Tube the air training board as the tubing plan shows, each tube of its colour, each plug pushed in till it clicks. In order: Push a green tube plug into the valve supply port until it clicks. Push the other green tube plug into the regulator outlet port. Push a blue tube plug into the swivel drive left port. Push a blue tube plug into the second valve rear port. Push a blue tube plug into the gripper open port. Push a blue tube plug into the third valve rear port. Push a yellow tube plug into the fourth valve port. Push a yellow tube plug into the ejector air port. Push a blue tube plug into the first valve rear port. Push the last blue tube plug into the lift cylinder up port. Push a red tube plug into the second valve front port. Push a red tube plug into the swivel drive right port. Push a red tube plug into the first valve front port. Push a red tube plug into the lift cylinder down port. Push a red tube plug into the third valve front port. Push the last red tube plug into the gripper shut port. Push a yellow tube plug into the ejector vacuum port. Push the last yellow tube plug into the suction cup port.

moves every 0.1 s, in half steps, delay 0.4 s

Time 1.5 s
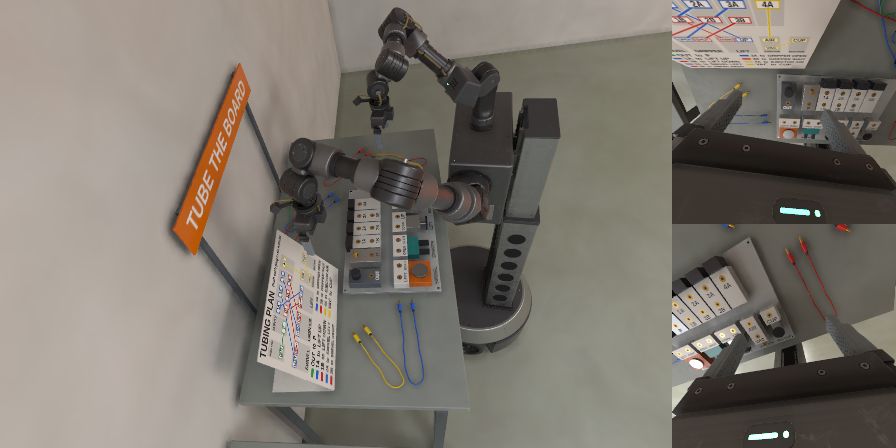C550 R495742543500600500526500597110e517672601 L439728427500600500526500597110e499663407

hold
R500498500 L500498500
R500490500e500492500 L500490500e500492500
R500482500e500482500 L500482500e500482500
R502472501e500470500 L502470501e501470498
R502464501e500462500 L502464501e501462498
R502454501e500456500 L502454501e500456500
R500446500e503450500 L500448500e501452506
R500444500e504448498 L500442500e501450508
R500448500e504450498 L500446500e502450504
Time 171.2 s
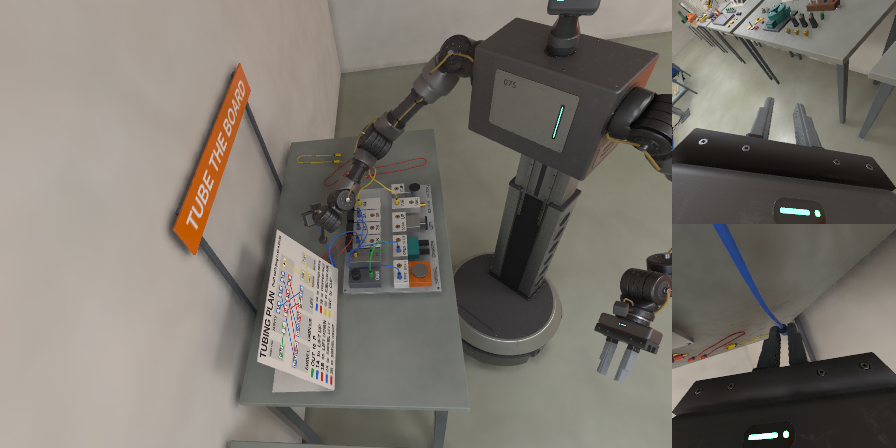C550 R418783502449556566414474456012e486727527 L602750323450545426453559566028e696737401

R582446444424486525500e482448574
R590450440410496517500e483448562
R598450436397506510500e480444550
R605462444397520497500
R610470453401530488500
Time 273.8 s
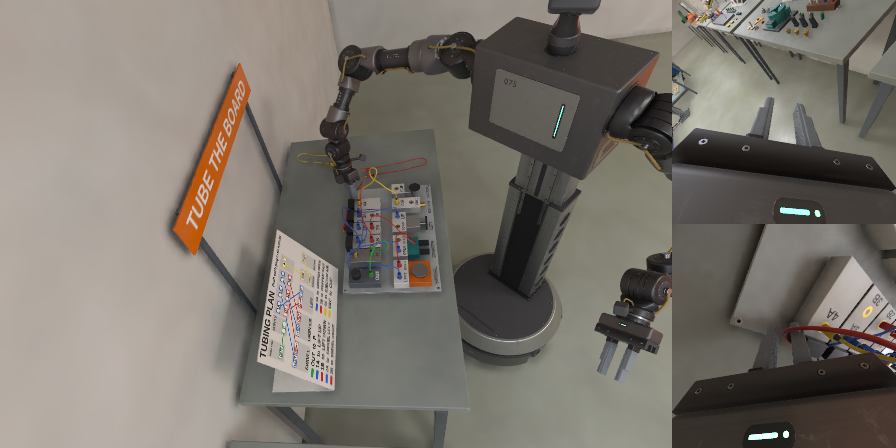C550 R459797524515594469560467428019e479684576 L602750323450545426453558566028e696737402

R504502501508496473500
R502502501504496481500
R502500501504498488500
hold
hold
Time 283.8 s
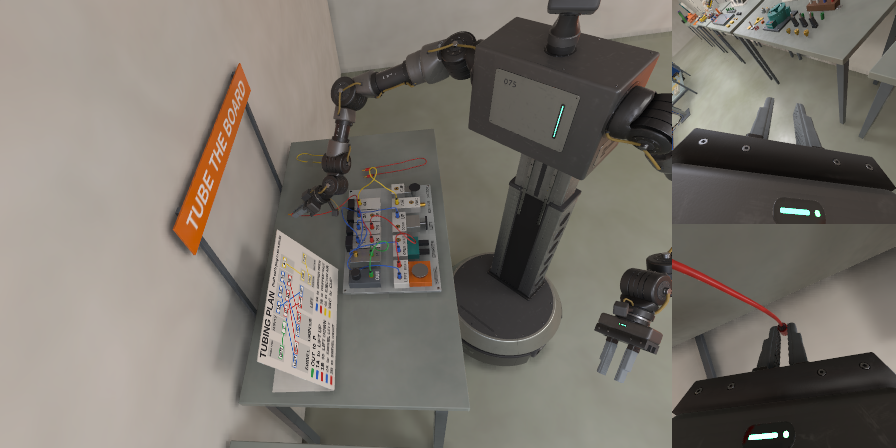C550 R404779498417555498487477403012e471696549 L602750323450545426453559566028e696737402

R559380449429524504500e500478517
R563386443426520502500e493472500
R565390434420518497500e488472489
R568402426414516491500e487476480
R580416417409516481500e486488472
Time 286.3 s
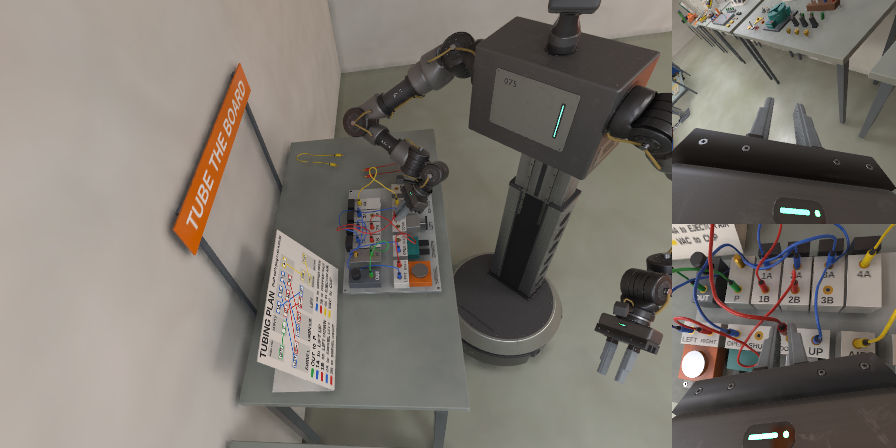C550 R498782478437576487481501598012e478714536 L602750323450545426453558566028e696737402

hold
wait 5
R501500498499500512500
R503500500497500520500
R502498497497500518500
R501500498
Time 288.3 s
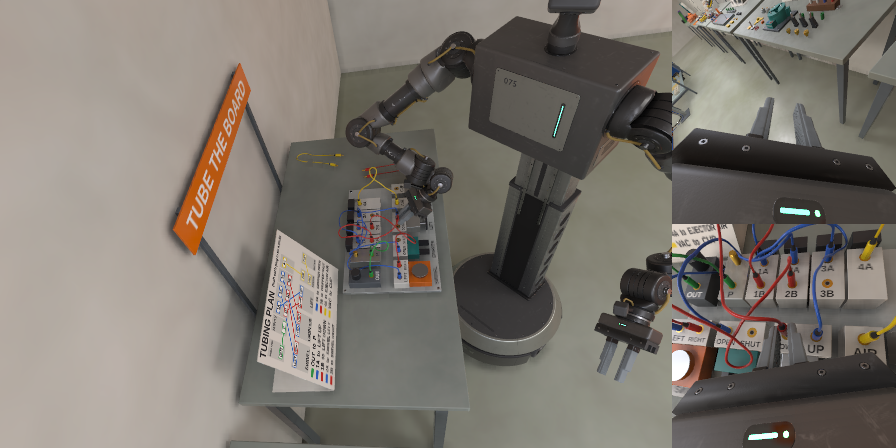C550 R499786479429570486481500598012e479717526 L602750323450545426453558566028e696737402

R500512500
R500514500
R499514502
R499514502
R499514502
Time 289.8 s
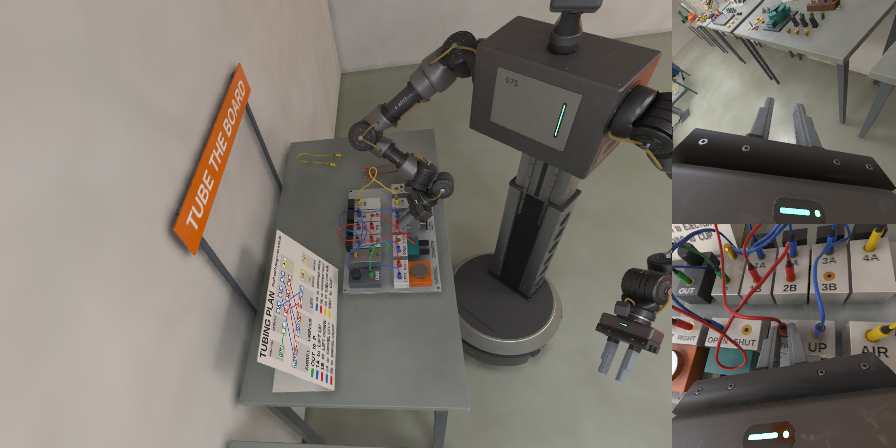C550 R499791479428568487482500598012e480719523 L602750323450545426453558566028e696737402

hold
R500504500
R500508500
R500510500
R500512500
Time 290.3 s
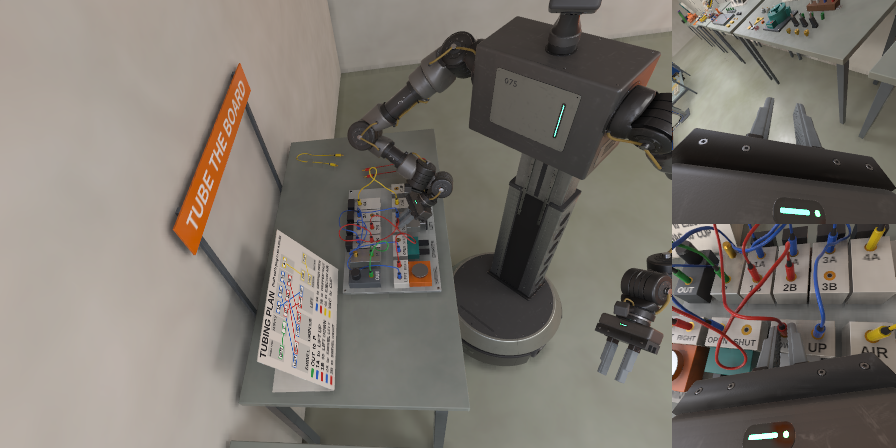C550 R499791479429569487482500598012e480719524 L602750323450545426453558566028e696737402

R500516500
R500518500501498496500
hold
hold
R499514502502500494518
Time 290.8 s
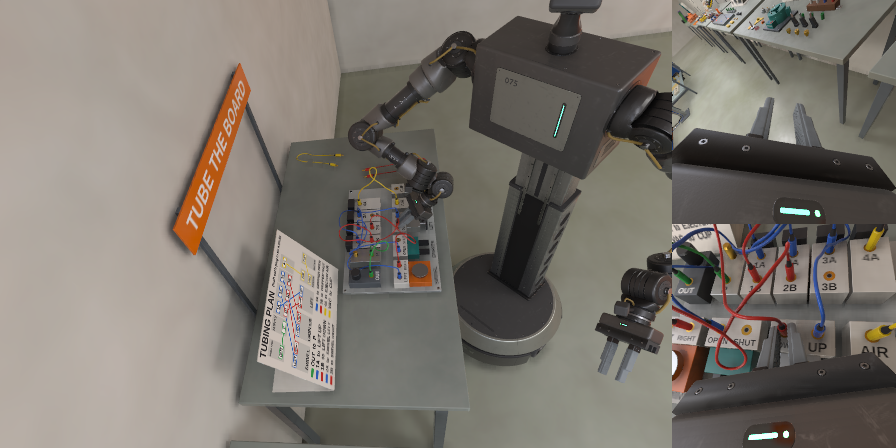C550 R499791479428568487482500598012e480719523 L602750323450545426453558566028e696737402

R499510502
hold
R497502498
R498500496
R498494496
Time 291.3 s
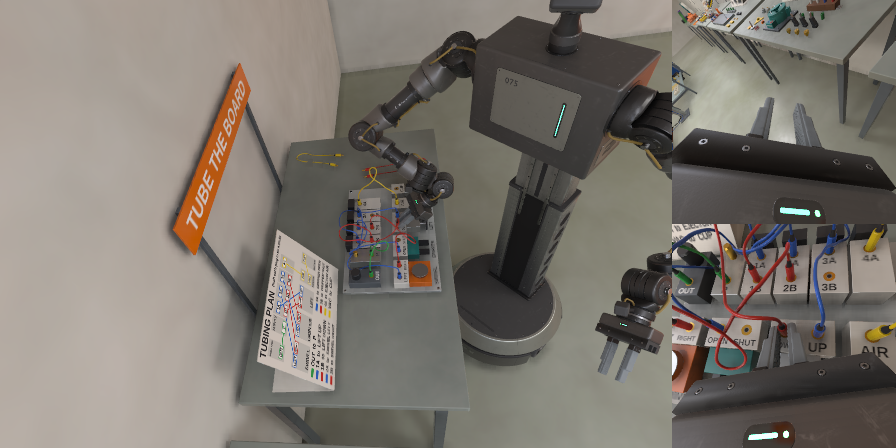C550 R499792479428568487482499598025e480720524 L602750323450545426453558566028e696737402

R497482498498498496500
R497466500498498493500
R492438501497494488500
R483412502498488483500
R458398503510470490500
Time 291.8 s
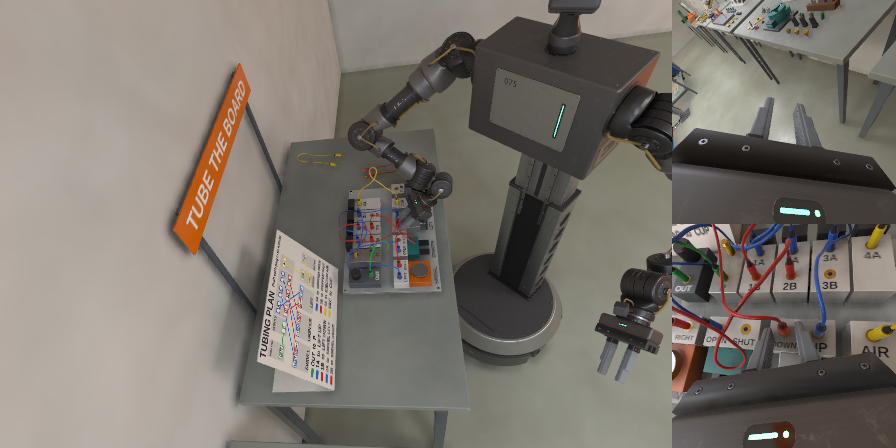C550 R499790479430570487481500598030e480718525 L602750323450545426453558566028e696737402

R438400503525450504500e468414589
R431422505543432520500
R439446504554420531500
R449464501565416537500
R457470500568416539500e487456510
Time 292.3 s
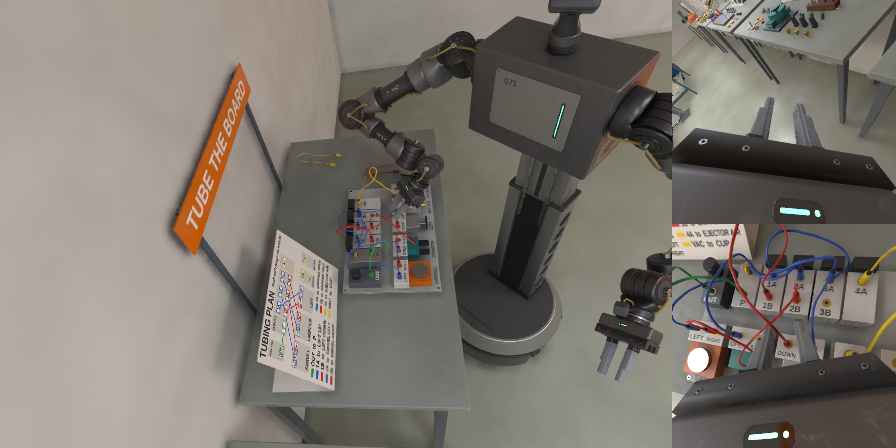C550 R492770480439576479463496593030e473704543 L602750323450545426453558566028e696737402

R462474501568418539500e488458506
R462476501571420539500e488460506
R463478502571422539500e491464506
R466480505574424538500e491464506
R465480506574424538500
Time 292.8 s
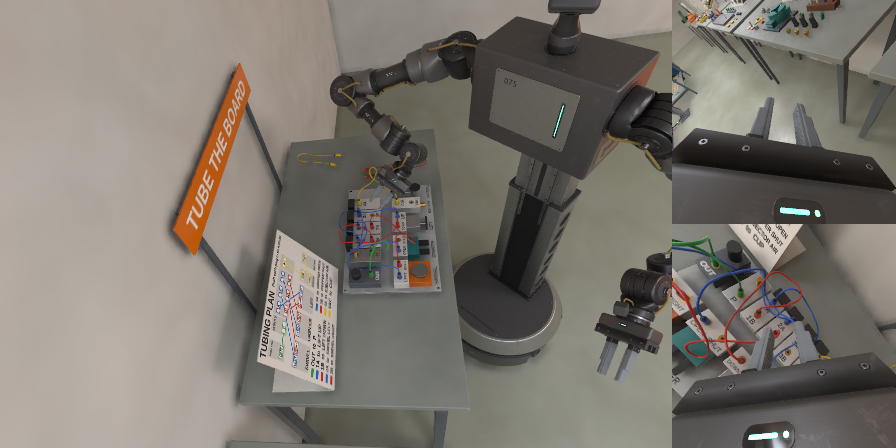C550 R479760480434571474425443533030e470691550 L602750323450545426453558566028e696737402

R465480506574426538500
R461482508574426538500e502476524
R459484512577428538500e504476528
R455486516578430536500
R453488520578432536500e507478530
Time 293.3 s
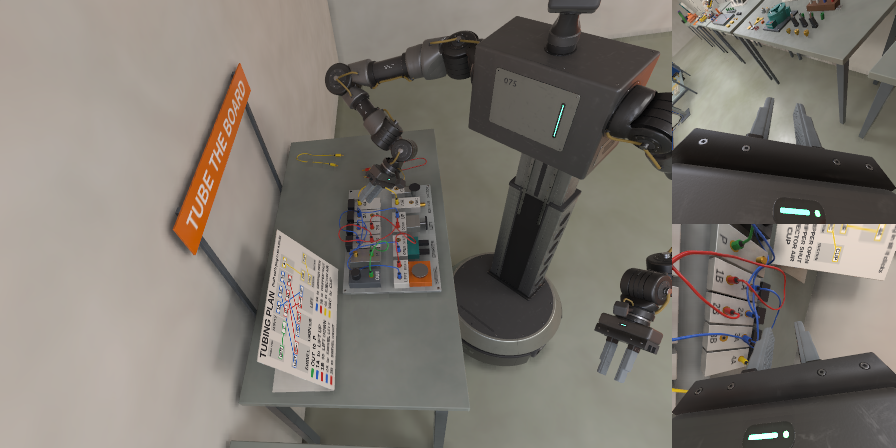C550 R471755481431567472449428454030e468684552 L602750323450545426453558566028e696737402

R446490525573436533500e512478534
R444492525565446527500e513476540
R445494526544464515500e524490558
R451494525522480507500e528500566
R455496524508490503500e527500550
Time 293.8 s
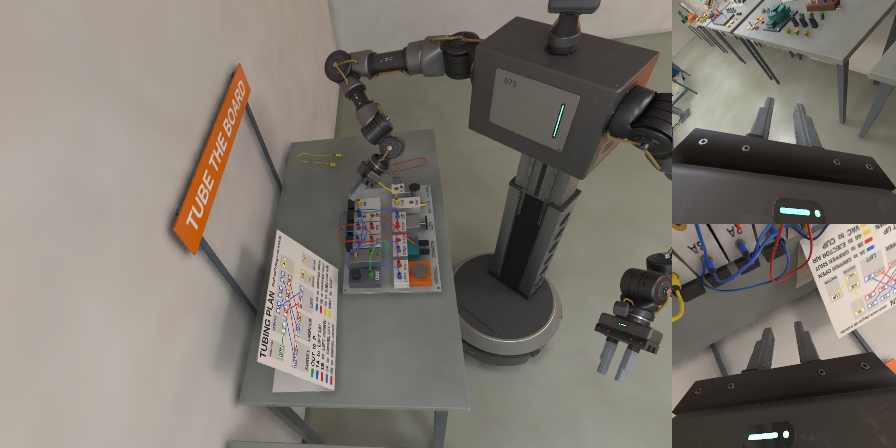C550 R459752486428563472518478404030e469676560 L602750323450545426453558566028e696737402

R461496518502494501500e518492536
R470500513
R482500504
hold
hold
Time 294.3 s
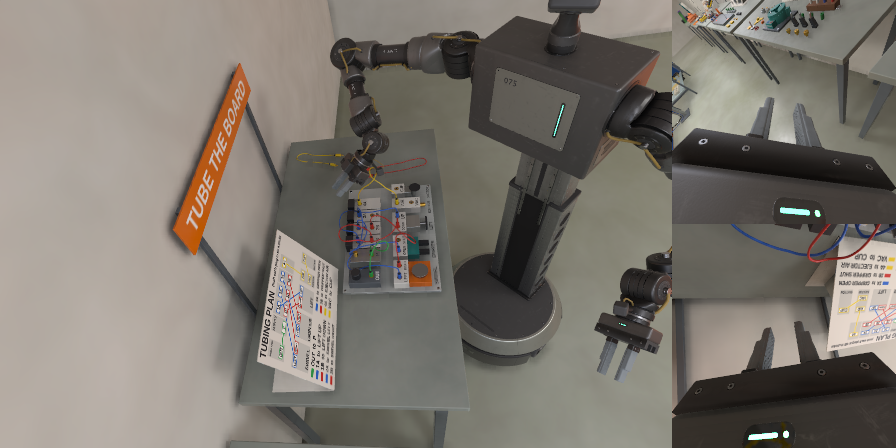C550 R448751491428564472536501407030e474675570 L602750323450545426453559566028e696737402

R502500501
hold
hold
B500500494
B500500480
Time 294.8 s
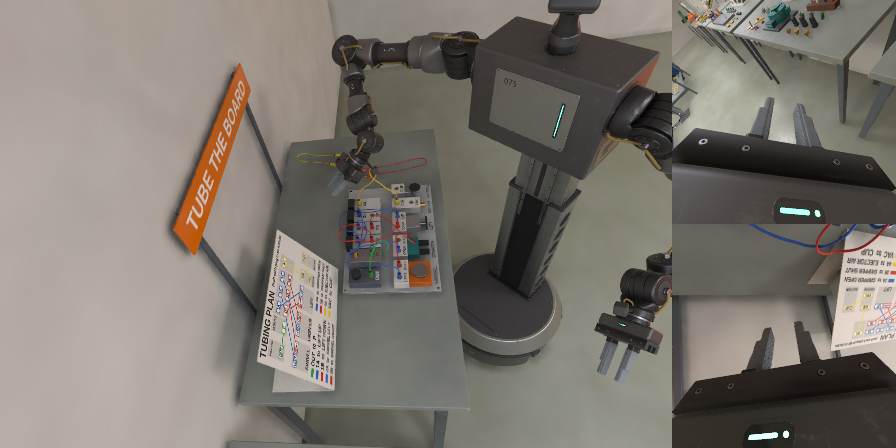C550 R445751492429564472537500407030e476674573 L602750323450545426453558566028e696737402

R500498503 B500500461
L496498502 B500500446
R498500506 B500500438
B500500438
L500500500 B500500445
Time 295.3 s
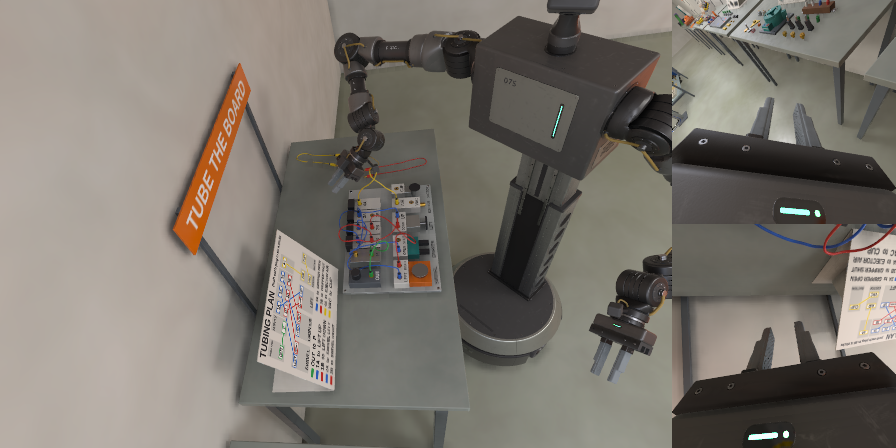C550 R446751501427564476532500405030e481674581 L593750323446545429457558569028e691737398

B500500460
B500500479
R501498496 L502502497
R499500494 L504502498
hold
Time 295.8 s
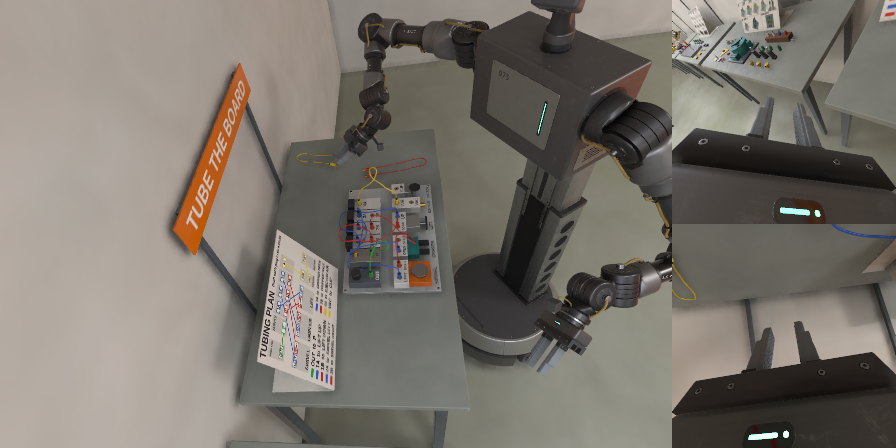C550 R451751533424564490514500401030e499674602 L562750331434545440471559576028e674737386

hold
L500498500
hold
hold
hold
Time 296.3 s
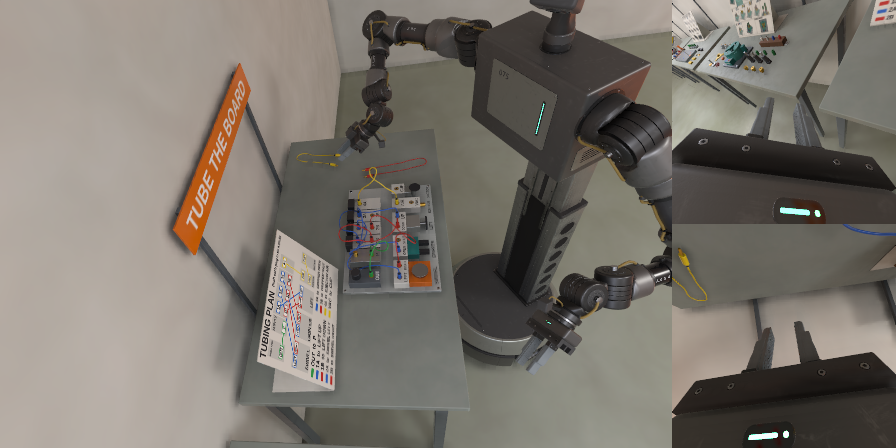C550 R452751536424564491511500401030e503674606 L559750331433545441472558576028e671737383

R510512507498500499506
R521524518498498496500
R536540532496498492500
R544550541494496491500
R557564551495496494500
R564572558498494496500
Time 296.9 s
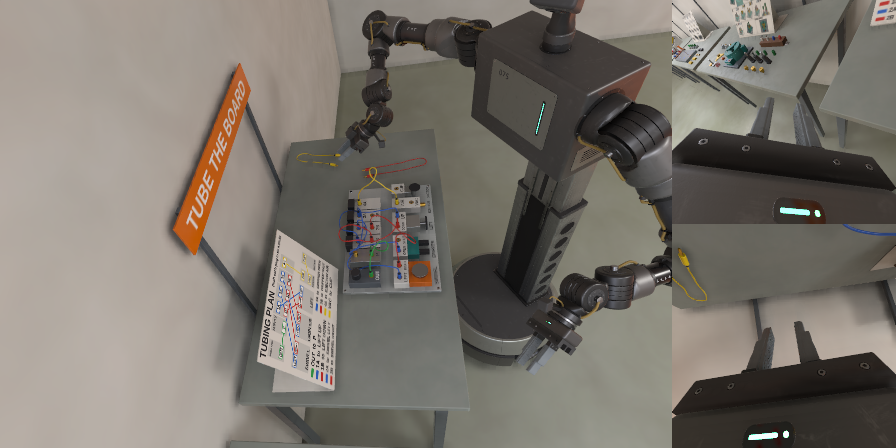C550 R453752537424564491511500401035e505675607 L559750331433545441472558576028e671737383

R566576562500498500500
R561578559503500502500
R552582547505504504500
R539584534504504505500e504578475
R523578520502504507500e508580473
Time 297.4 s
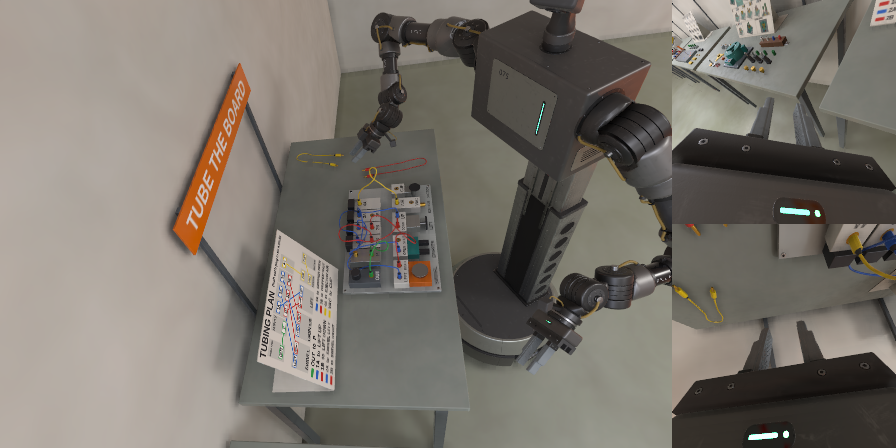C550 R465765547428568487514496401036e512679612 L559750331433545441472558576028e671737383

R508570509501504508500e509576472
R502556501501502508500e503560472
R499540502501502506500
R499520502
R500508500
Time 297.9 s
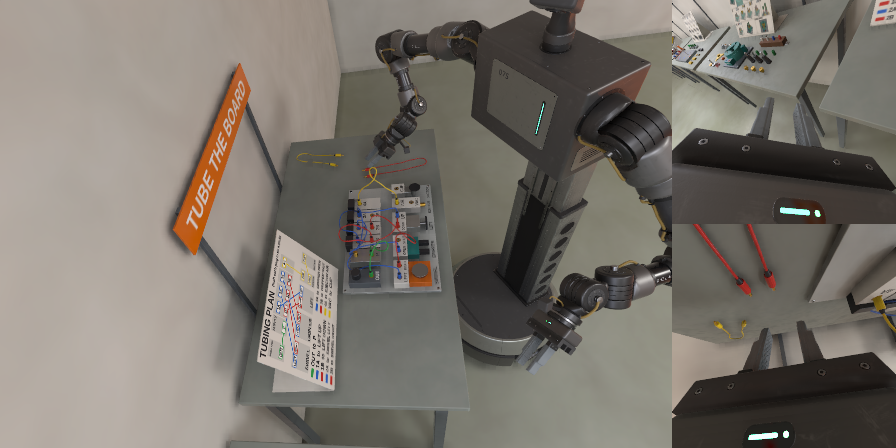C550 R477787557426566490513499401036e514698607 L559750331433545441473558576028e671737383

hold
hold
hold
R499520502500500500492
R496540505
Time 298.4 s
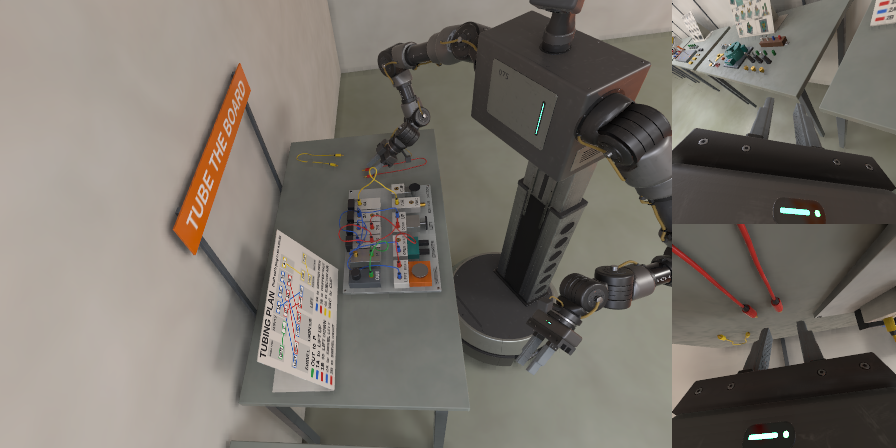C550 R477794558423564491512500401036e514704604 L559750331433545441472558576028e671737383

R498548503
R499540502
R500524500
hold
hold
hold
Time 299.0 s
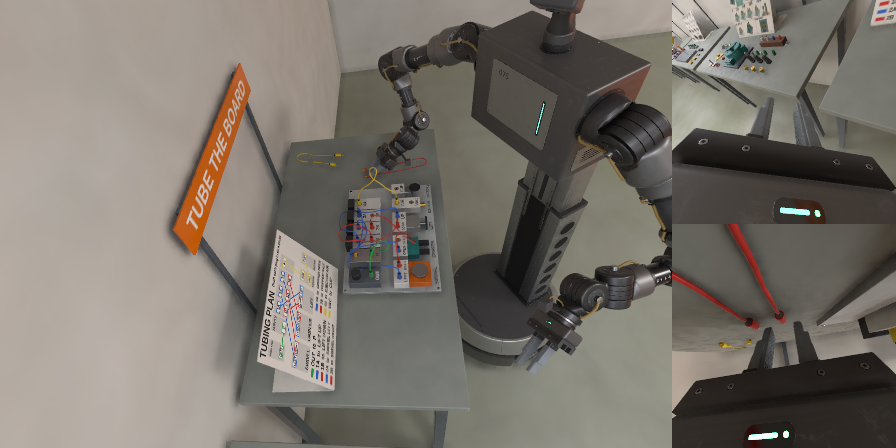C550 R476800558423564491512500401028e514707602 L559750331433545441472558576028e671737383

R500500500500500500472
hold
hold
hold
hold
hold
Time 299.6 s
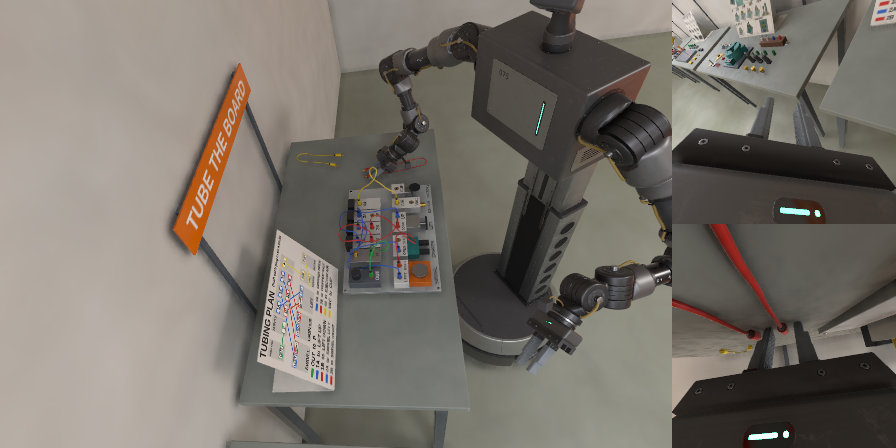C550 R476803558423564491512500401028e514709601 L559750331433545441472558576028e671737383

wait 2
R500476500
R497452500502500501500
R490424497506496502500
R480410490513490502500e488440526
R452410477530480500500
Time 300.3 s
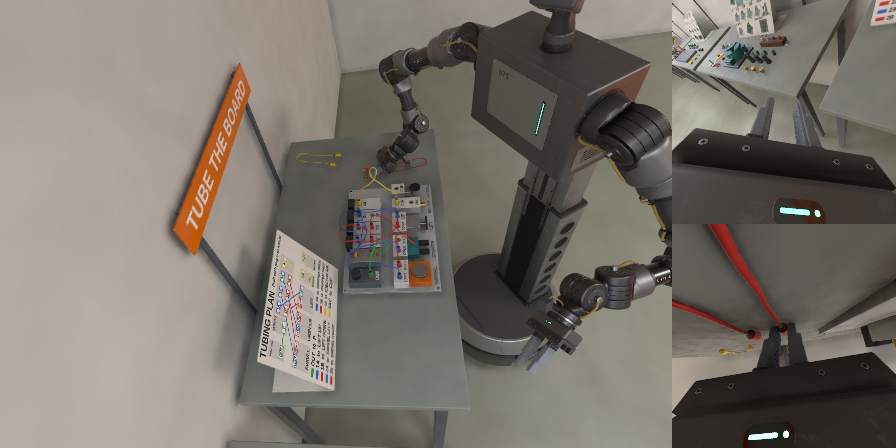C550 R476802558423564491512500401012e514708601 L559750331433545441472558576028e671737383

R428422463546468499500
R410434453558458499500
R410444450564454498500
R417452445562454497500
R426458439561454496500
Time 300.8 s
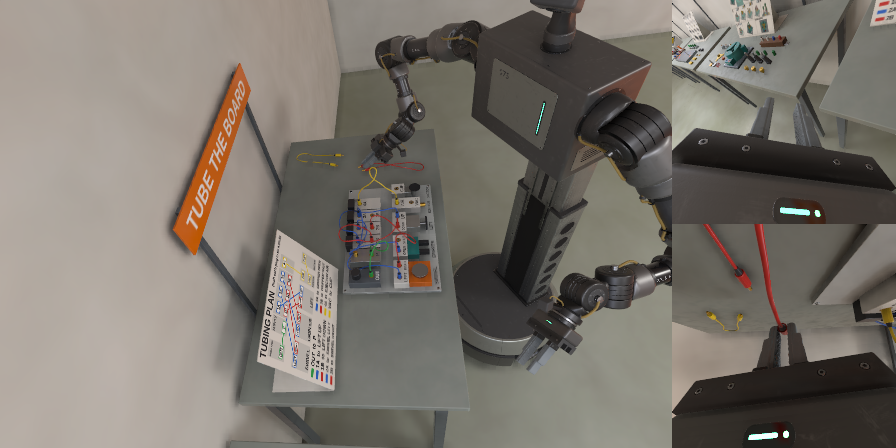C550 R470784555424564493521514403012e512697606 L559750331433545441472559576028e671737383

R439464429559454495500
R447470420560454493500e427492415
R454476408562454491500e417502385
R457480395564452491500e414510355
R474486388566448489500e423510337
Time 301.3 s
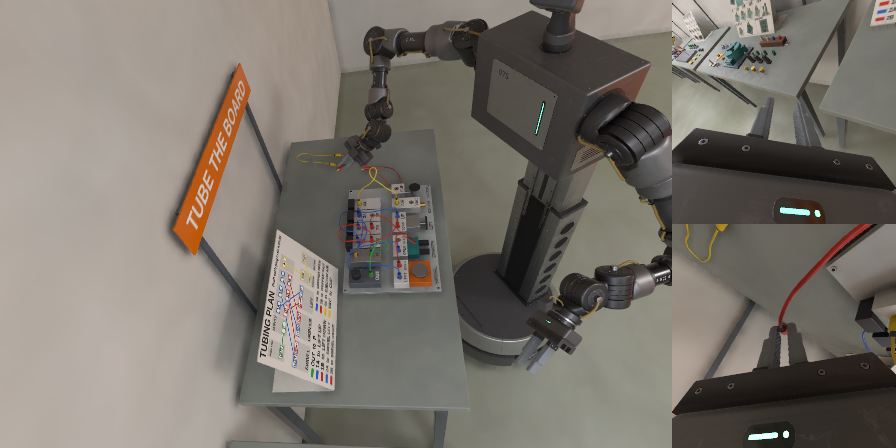C550 R448770540427568499556559443012e500684600 L559750331433545441472559576028e671737383

R499492384570446487500e431508323
R529494389568444486500e446486309
R555498394566444485500e458462296
R578504406566442485500e476440286
R596508419566442482500e501434283
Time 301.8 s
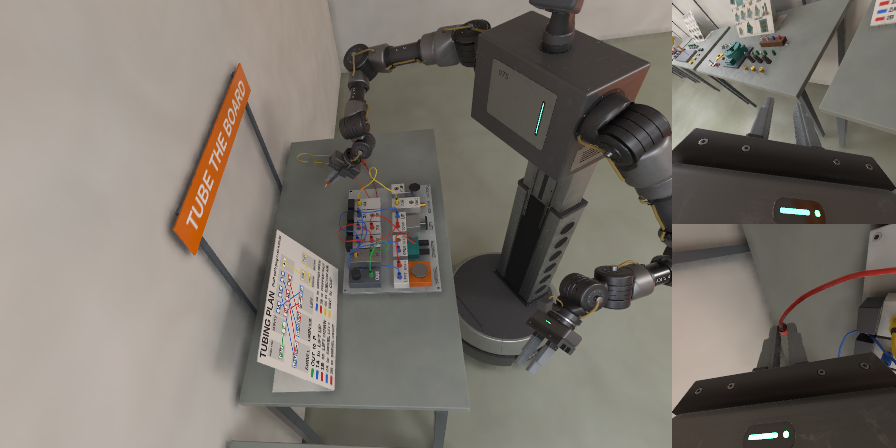C550 R439766518431572505572569500012e484685575 L559750331433545441472559576028e671737383

R607512441564444481500e525438294
R617520461563444480500e547452305
R616532479557448481500e562472324
R602550491549458482500e566506359
R575564497535470486500e551536409
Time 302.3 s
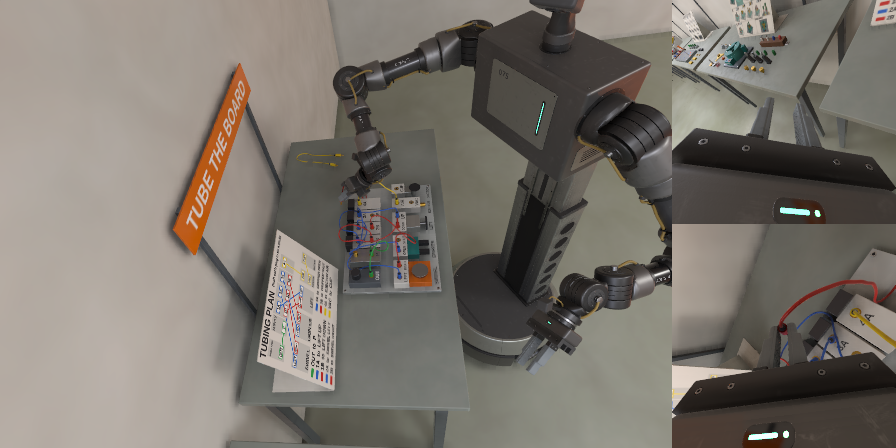C550 R454765494435575513562541567012e475675527 L559750331433545441472558576028e671737384

R543574500519484492500
R516572502506494495500
R502556504
R500538503e498538516
hold
